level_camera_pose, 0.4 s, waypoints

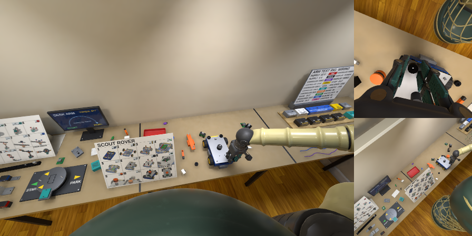R 339 805 404, 1 100 1, -97 1 -25, 31. Base. Camera 1672, 0 74 67, 100 0 0
R585701351501600501403501475031 B500500500

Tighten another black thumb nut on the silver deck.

R585701351501600501453501412031
